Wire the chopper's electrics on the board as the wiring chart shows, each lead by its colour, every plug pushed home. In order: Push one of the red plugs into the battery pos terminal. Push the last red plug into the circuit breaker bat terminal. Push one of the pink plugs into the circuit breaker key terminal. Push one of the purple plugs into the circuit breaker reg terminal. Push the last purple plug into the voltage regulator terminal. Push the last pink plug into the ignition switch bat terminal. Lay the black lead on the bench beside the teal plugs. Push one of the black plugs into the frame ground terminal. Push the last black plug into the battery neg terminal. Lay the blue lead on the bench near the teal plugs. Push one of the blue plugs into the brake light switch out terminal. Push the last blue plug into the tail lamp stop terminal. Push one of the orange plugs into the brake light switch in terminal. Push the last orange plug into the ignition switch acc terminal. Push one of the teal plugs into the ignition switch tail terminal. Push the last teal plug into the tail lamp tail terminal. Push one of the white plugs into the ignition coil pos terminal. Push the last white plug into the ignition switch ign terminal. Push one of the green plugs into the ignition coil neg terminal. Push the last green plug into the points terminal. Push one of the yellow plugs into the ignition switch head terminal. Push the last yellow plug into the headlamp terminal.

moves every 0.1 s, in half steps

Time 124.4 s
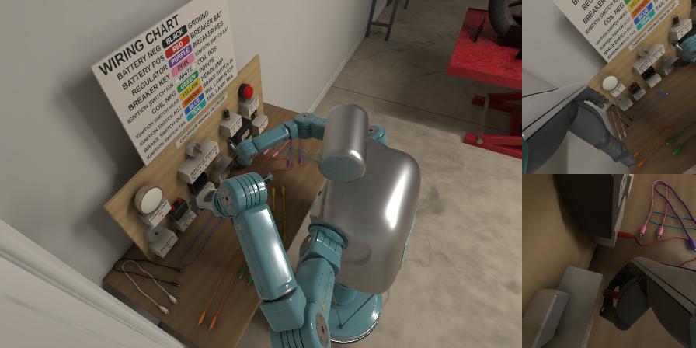C551 R449769473433573487550557565000t515535605i519556607m506545562e532720493 L463660347500600500587500451096t515512623i521394624m504394625e508654281

R489500507
R489498507
Rt505513493
R490498505
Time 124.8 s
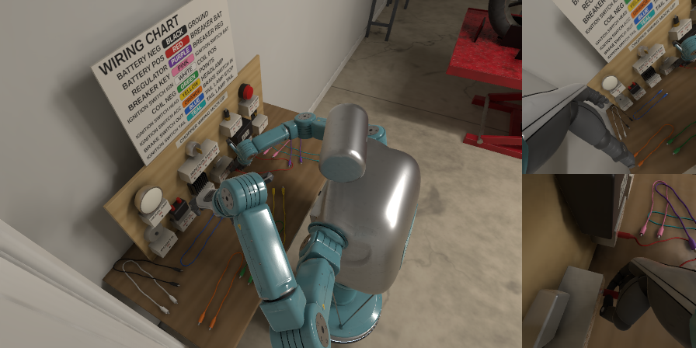C551 R449769474433573487550557565000t515535605i519556607m506545562e532720493 L463660347500600500587500451096t515512623i521394624m504394625e508654281

hold
hold
R496498502t505512494i503487493
R500498500t504511495i502489494
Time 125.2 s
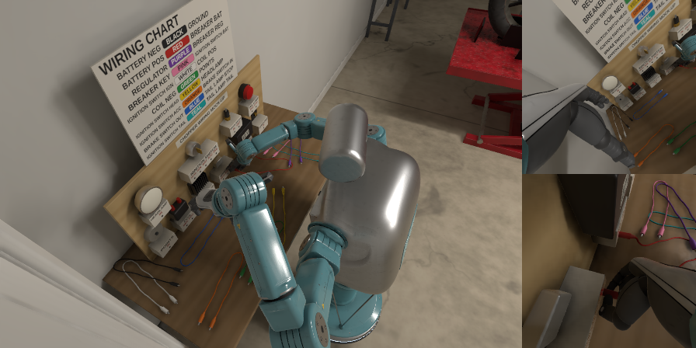C551 R449769474433573487550557565001t516535605i519556607m506545562e532720493 L463660347500600500587500451096t515512623i521394624m504394625e508654281

R504498498t504510495i502490494
R505498496t503509496i502490495
Rt502508496i501491495
Rt501507497i501492496
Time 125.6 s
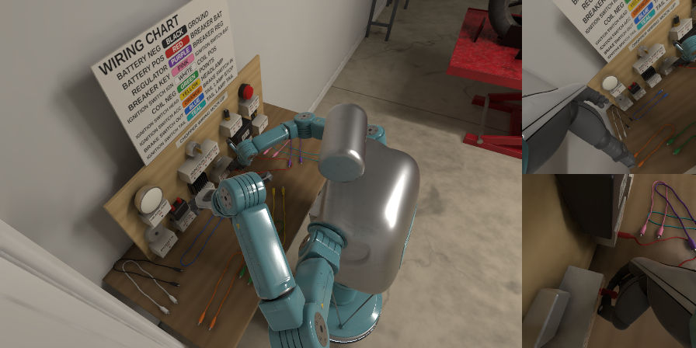C551 R449768473433573487550557565001t518534606i519556608m506545562e532720493 L463660347500600500587500451096t515512623i521394624m504394625e508654281

Rt501508496i501491495
Ri502492495
Rt501506497i501494497
Rt500502499i500498499
Rt500499500i499500500
Rt500499500i500501500
Rt500498500i500501500
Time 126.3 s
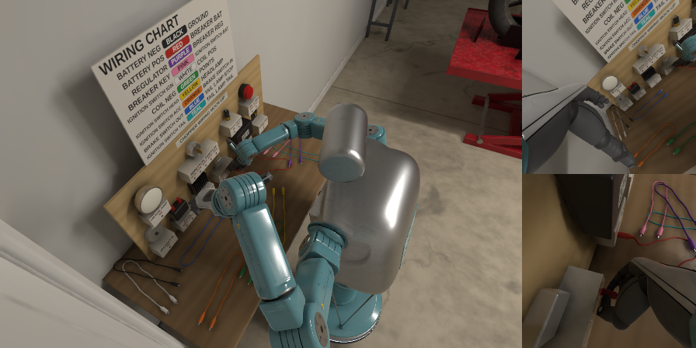C551 R449768473433573487550557565004t518533607i518558609m506545562e532720493 L463660347500600500587500451096t515512623i521394624m504394625e508654281

Rt500497500i500502499
Rt499494500i499507499m500499502
Rt499494500i499509499m500498506
Rt499498500i499506500m500498507
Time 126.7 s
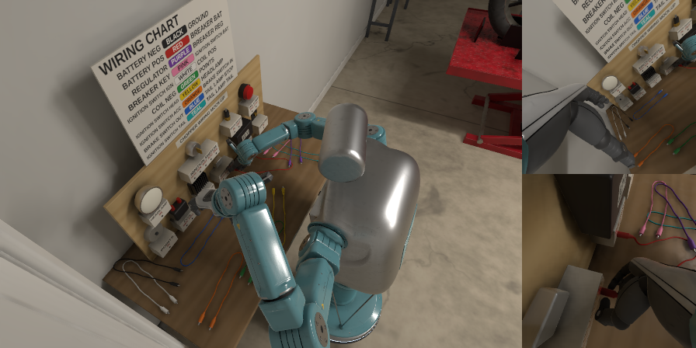C551 R450768473433573487550557565012t518527607i518564608m506544565e532720493 L463660347500600500587500451096t515512623i521394624m504394625e508654281

Ri500502500m500499507
R502498501m500500506
R512490500m500501504
R526480500m500501504
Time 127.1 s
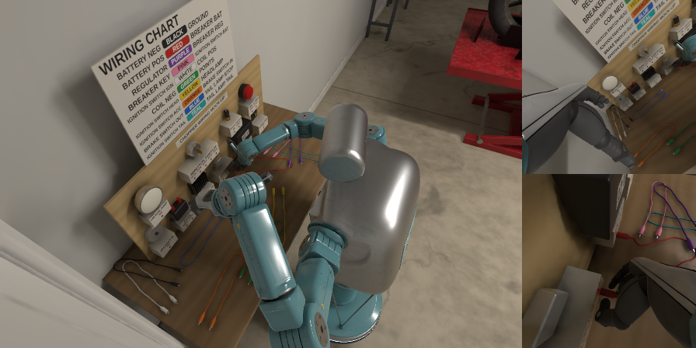C551 R451767473433573487550557565012t517527607i518566608m506543573e533720494 L463660347500600500587500451096t515512623i521394624m504394625e508654281

R539472501502496501500m500500502
R547470504503490502500
R547474508506480501500
R544480513509472501500m500500499
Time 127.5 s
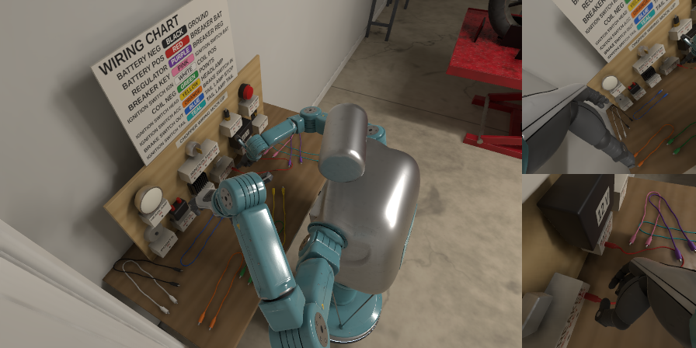C551 R460762474433573484544556570012t517528607i518566608m506543575e540718501 L463660347500600500587500451096t515512623i521394624m504394625e508654281

R539484517511466502500
R538486519511466502500
R538488519511466502500
R537490521510468504500
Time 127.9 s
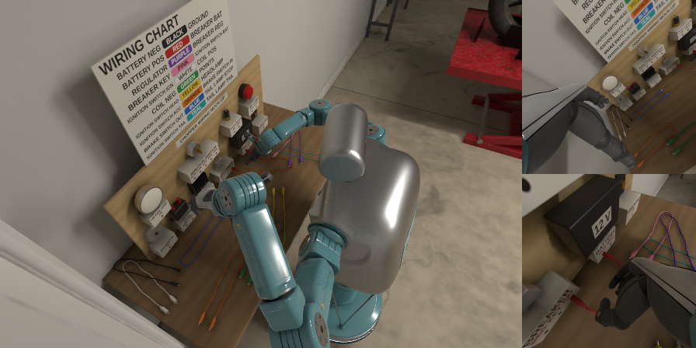C551 R468759477437573474524550583012t517528607i518566608m506543574e550715509 L463660347500600500587500451096t515512623i521394624m504394625e508654281

R534492521510468504500
R533492523511466502500
R530494523511466502500
R530494523511468502500
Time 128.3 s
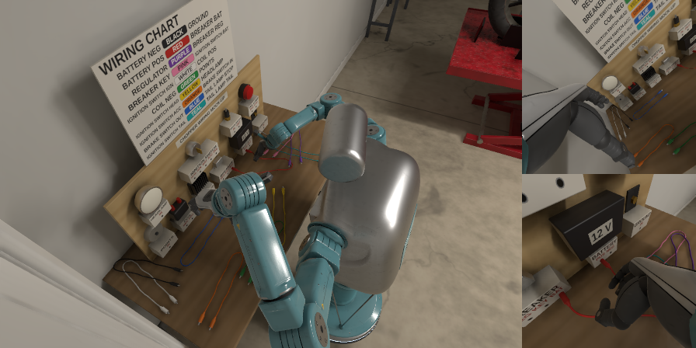C551 R475757481443574465502544590012t517528607i518566608m506543574e562713515 L463660347500600500587500451096t515512623i521394624m504394625e508654281

R531496526510468504500
R530496528510466504500
R530500531511468505500
R529502532513468506500
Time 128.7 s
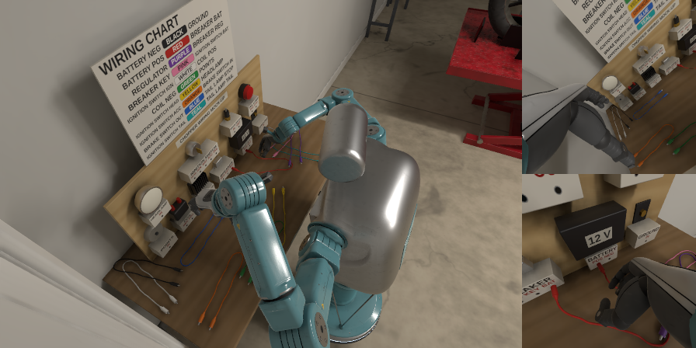C551 R482756487450576458479536591012t517528607i518566608m506543574e575711519 L463660347500600500587500451096t515512623i521394624m504394625e508654281

R528506531513470506500
R528508531514470508500
R528514531515470510500
R528518534515470510500
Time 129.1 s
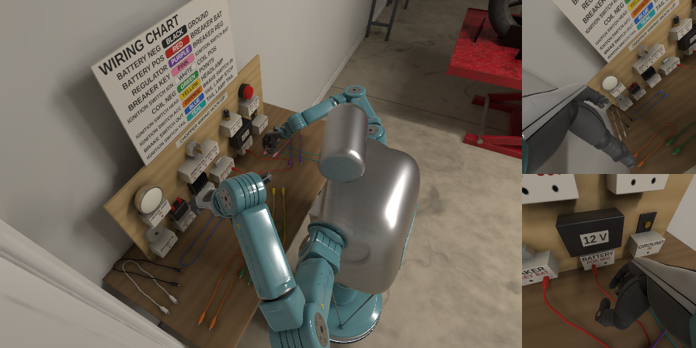C551 R488758493456578456457525587012t517528607i518566608m506543574e588709520 L463660347500600500587500451096t515512623i521394624m504394625e508654281

R527524536515470510500
R528526539514470511500
R531528538513470510500
R532532539514472508500
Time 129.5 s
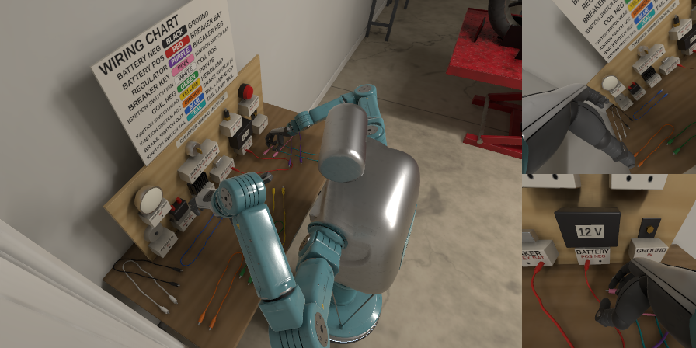C551 R494764501460580454437513577012t517528607i518566608m506543574e599708519 L463660347500600500587500451096t515512623i521394624m504394625e508654281

R527534536514474508500
R524532529512476507500
R518526523510480506500
R516518519507486504500
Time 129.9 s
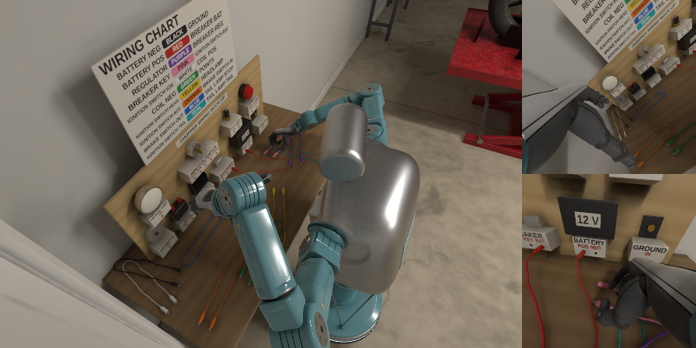C551 R500770508464582455424502565012t517528607i518566608m506543574e605707518 L463660347500600500587500451096t515512623i521394624m504394625e508654281

R509510512503492502500
R501502506502498501500
hold
hold
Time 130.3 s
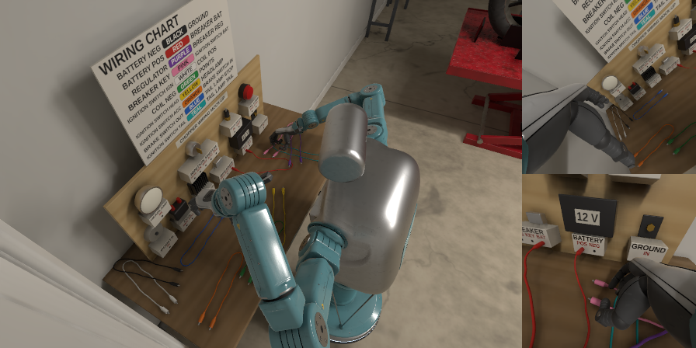C551 R501771509464582455422500563012t517528607i518566608m506543574e605707517 L463660347500600500587500451096t515512623i521394624m504394625e508654281

R501500498
R504500500 B500500501
R508500505500502500500 B500500504
R514500508500504500500 B500500507
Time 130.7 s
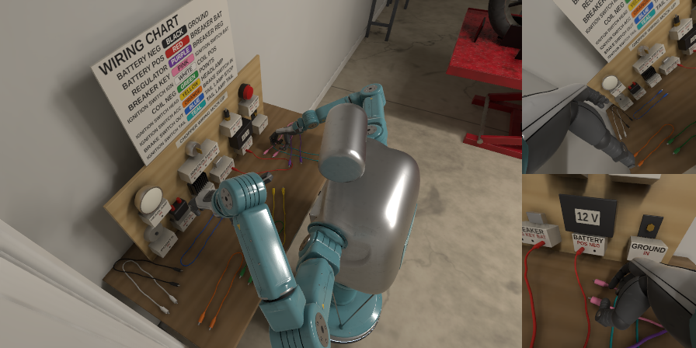C551 R501771509464582455422500563012t517528607i518566608m506543574e605707517 L463660347500600500587500451096t515512623i521394624m504394625e508654281

R519500512500504500500 B500500510
R523500512500506500500 B500500513
R528500515500506500500 B500500515
R532500517500506500500 B500500517
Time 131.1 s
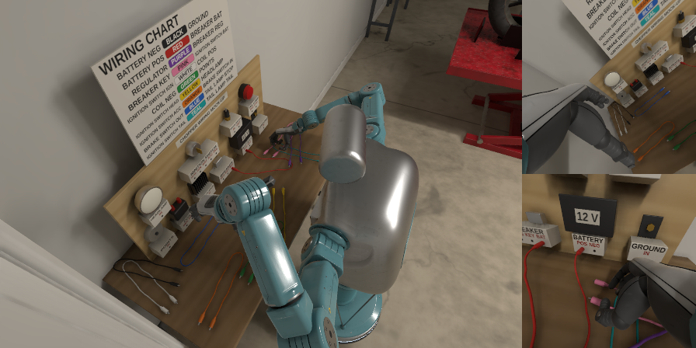C551 R501771509464582456422500563012t517528607i518566608m506543574e605705517 L464660342500600500589500455096t515512623i521394624m504394625e512654279

R535500519500508500500 B500500518
R539500520500508500500 B500500520
R543500522500508500500 B500500521
R543500522500510500500 B500500522
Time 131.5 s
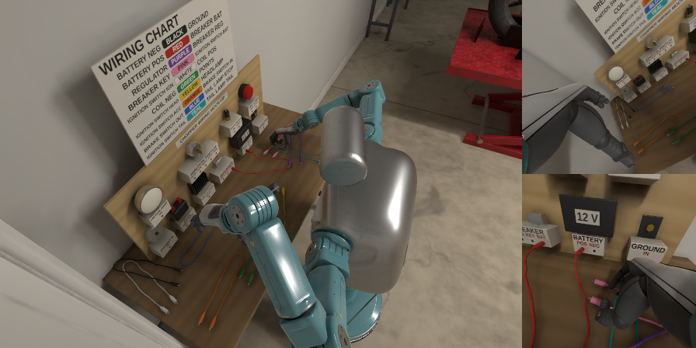C551 R501771509464582455422500563012t517528607i518566608m506543574e603702517 L467660336500600500592500460096t515512623i521394624m504394625e518654275

R542500524500510500500 B500500523
R544500525500510500500 B500500523
R543500522500510500500 B500500522
R541502521500508500500 B500500521
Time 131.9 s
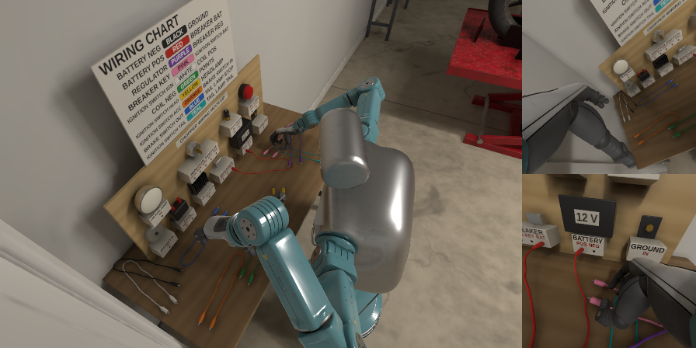C551 R501771510464582456423500563012t517528607i518566608m506543574e602698516 L470660328500600500594500467096t515512623i521394624m504394625e526654271

R538502522500508500500 B500500521
R537502521498508499500e533492488 B500500519
R532500517500508500500 B500500517
R528498515500506500500 B500500515
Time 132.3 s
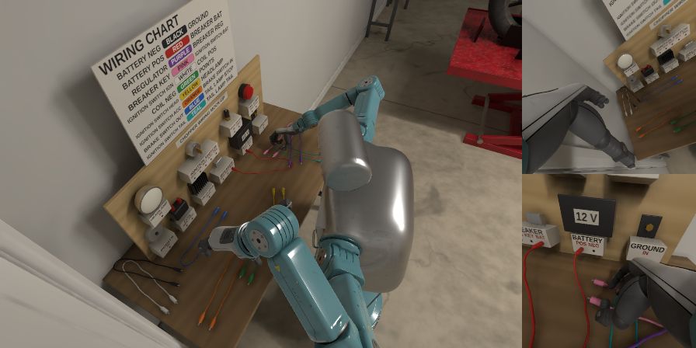C551 R501771510463582456423500563012t517528607i518566608m506543574e600696515 L474660322500600500596500472096t515512623i521394624m504394625e532654268

R526500511500504500500 B500500513
R520500510500504500500 B500500510
R512500507 B500500507
R508500505500502500500 B500500505
